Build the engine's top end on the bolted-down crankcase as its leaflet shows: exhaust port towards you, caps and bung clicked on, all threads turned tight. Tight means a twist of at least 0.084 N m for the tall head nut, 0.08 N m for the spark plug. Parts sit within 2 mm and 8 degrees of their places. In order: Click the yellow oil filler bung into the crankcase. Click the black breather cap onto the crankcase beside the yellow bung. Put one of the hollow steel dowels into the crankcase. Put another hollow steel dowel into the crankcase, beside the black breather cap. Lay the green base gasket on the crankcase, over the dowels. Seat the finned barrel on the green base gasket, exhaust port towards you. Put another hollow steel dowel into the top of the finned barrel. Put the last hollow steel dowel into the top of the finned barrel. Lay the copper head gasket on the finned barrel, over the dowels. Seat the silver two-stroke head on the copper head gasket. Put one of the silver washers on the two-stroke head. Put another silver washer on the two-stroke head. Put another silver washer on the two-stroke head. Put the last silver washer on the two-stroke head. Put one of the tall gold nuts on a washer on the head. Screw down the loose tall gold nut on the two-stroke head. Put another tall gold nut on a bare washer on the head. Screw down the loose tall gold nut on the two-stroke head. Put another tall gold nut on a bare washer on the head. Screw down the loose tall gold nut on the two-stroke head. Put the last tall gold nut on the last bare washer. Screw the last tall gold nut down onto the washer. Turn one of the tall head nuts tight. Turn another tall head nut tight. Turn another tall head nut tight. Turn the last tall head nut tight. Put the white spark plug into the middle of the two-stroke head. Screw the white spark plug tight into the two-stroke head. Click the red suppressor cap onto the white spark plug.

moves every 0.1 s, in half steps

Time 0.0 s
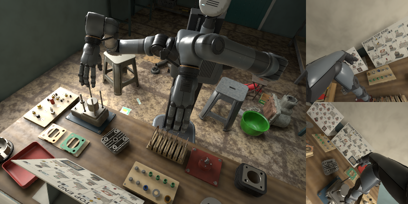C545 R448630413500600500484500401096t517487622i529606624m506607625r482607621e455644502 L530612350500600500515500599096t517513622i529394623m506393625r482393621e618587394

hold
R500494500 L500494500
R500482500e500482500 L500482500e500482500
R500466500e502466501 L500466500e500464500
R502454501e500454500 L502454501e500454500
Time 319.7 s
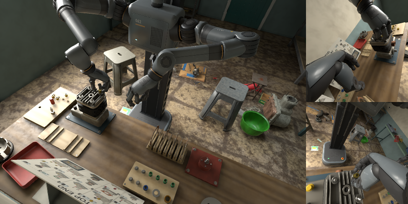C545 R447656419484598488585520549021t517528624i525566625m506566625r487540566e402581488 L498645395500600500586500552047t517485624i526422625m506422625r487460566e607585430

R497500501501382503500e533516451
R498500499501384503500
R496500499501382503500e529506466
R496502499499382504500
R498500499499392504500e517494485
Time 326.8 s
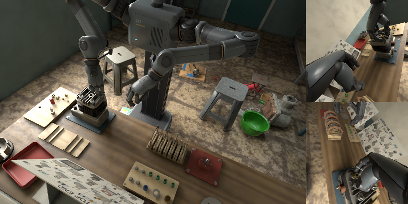C545 R448656419492598519533521408022t517528623i525566625m506566625r487540566e406558500 L499645396500600500586500552047t517485624i526422625m506422625r487460566e607585430

R502500501500416500500e458562507
R499500504500416500500e455582504
R496500505502410501500e468576494
R497500503502408501500
R499500502501438498500
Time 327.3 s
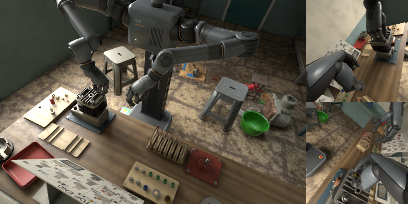C545 R447656419481598508589521459021t517528623i525566625m506566625r487540566e397575499 L498645396500600500586500552047t517485624i526422625m506422625r487460566e607585430

R502500501501476498500
hold
hold
hold
hold
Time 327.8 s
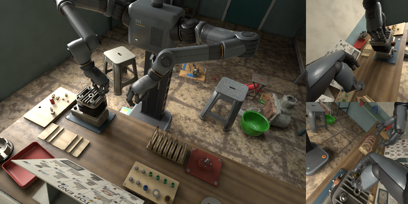C545 R447656420481598507591520463022t517528623i525566625m506566625r487540566e397577498 L499645396500600500586500552047t517485624i526422625m506422625r487460566e607585430

R499500497
R499502497
R498502499
hold
hold
hold
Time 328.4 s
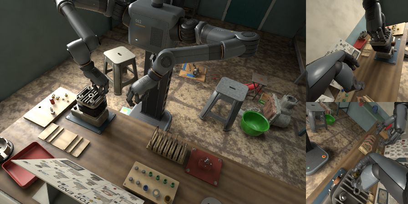C545 R447657419481598507591520463022t517528623i525566625m506566625r487540566e397577498 L499645396500600500586500552047t517485624i526422625m506422625r487460566e607585430

R504496501t500504500i500495500m500495500
R506494500500498500500
Ri500495500m500495500
R502500501500500500500t500503500i500495500m500494500
R501500503500502500500t500503501i500495500m500499500
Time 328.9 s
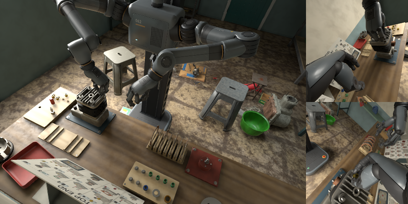C545 R447656419481598507591520464013t517531623i525561625m506561625r487540566e398577498 L499645395500600500586500552047t517485624i526422625m506422625r487460566e607585430

R499500502500508500500i499494500
R498500499500544500500t500504500i500500499m500501499e500478515
R498500499500580500500t500506499i500501499
R498498499497592501500t500503499i500499499m500499499
R499498497498592499500t501513496i499490498m500493498r500500499
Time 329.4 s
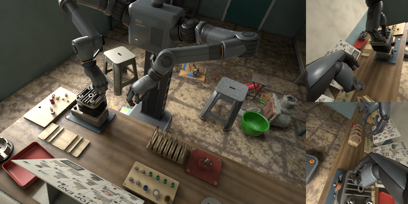C545 R448656419485598514569521431008t517536624i525560625m506561625r487540566e398571502 L499645396500600500586500552047t517485624i526422625m506422625r487460566e607585430

R500500496498594499500t503525489i498482494m500485493r500500497e508476507
R499500497500594500500t505535481i498477490m500480490e500500500
R497500497500596500500t506535481i498480491r500500497
R494500498498604499500t505534482r500500497
R494500500500608500500i499484493m500480489
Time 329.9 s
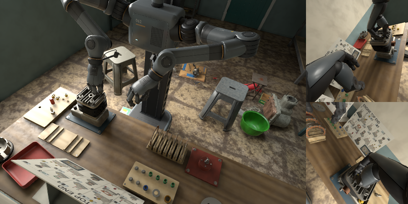C545 R449656419504598519480520404000t517539622i523545620m506561625r487540562e399570501 L499645396500600500586500552047t517485624i526422625m506422625r487460566e607585430

R493500497501610498500i500498499m500478488r500500497e526494457
R493500497503610499500t504531483i499493496r500500497e533490451
R492500499502610501500e536492448
R493500501502610501500r500501498e538496448
R492500503503610499500
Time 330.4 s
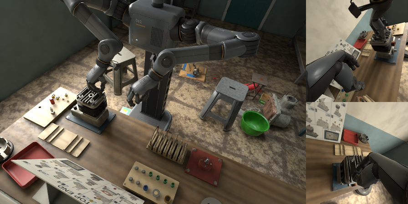C545 R449656418520598505408520467000t515539622i523543619m506562625r487541558e407569488 L499645395500600500586500552047t517485624i526422625m506422625r487460566e607585430

R494500504503602499500e533498459
R494500504503576499500t508533483i500496498r500501499e531490471
R495500502501554498500t510533483i500496498m500477488
R495500502501544498500
R495500502501542498500e513496490
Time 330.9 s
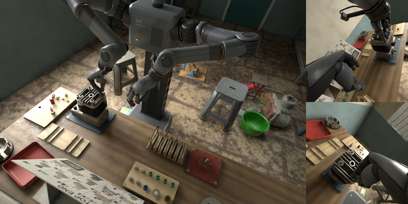C545 R449656418519598492408521532000t512540622i523540618m506561625r487542557e414569480 L499645396500600500586500552047t517485624i526422625m506422625r487460566e607585430

R495502502501540496500e545452490
R493500501501526498500t513532484r500501499e550442494
Rt510532483i500497499m500490495
hold
R485502500501502498500i500494498
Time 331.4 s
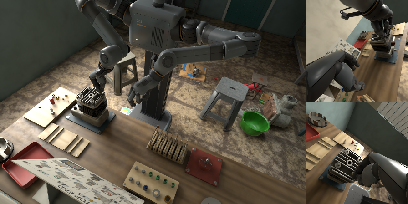C545 R450656418518598488415521549000t512545621i523541619m506548620r486543556e421561479 L500645396500600500586500552047t517485624i526422625m506422625r487460566e607585430

Rt510530484m500491495
Ri500494497
hold
Rt508521489i500500499m500496497r500499502
Rt506502498i501512503m500507501r500499505
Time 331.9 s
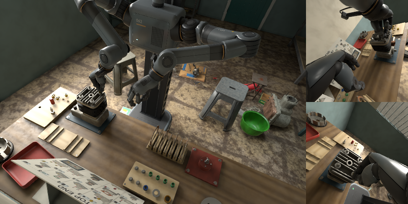C545 R450655418518598488416522549000t512545621i523540619m506548621r486543556e421561479 L499645396500600500586500552047t517485624i526422625m506422625r487460566e607585430

Rt503486502i502524505m500516503r500498509
Rt503483502i502522505m500518504r500499507
Rt503485503i502522507m500518505r500499505
Rt505491502i502527508m500513503r500499503
Ri503530508m500510502
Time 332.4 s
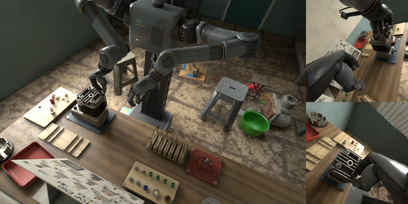C545 R450655417518598488416522549011t515529623i524546618m506568625r487541566e421561479 L500645395500600500586500552047t517485624i526422625m506422625r487460566e607585430

R484504507503500499500i503534508m500505501
R487504510i503536507m500498500
Ri501509501m500494499
Ri499491499
R507500499i499486499 L507500499
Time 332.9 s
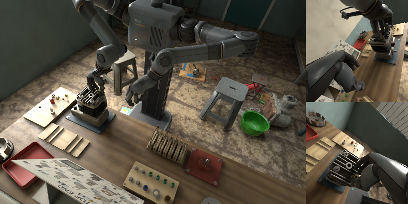C545 R447656419519598488416522550027t517528624i526576626m506567625r487540567e421561479 L498645396500600500586500551047t517485624i526422625m506422625r487460566e606585429

R505500498
hold
Ri500498500
hold
R500500500 L500500500
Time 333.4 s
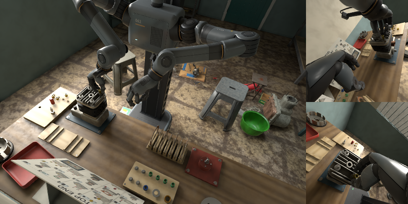C545 R448656418519598489416522549022t517528624i525566625m506566624r487540567e421561479 L499645396500600500586500551047t517485624i526422625m506422625r487460566e607585430

R500500500 L498500499
R497496501
R497486501
R499478502
R502476501
